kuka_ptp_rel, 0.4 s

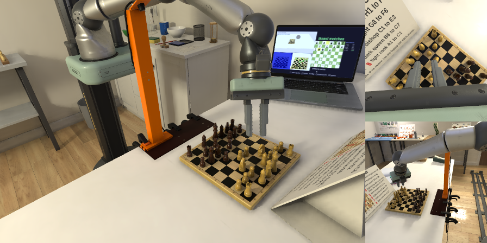R joints -26 73 -44 51 25 49 46, 803 47 863, 32 -31 -90, -69 -72 0, 20. Torso joints 530. Camera 1032 -346 1169, -67 52 -53, 65 76 -7

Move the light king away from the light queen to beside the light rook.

PTP_REL {A1 1.73, A2 7.78, A3 -0.82, A4 -12.00, A5 -1.96, A6 -1.65, A7 1.00}
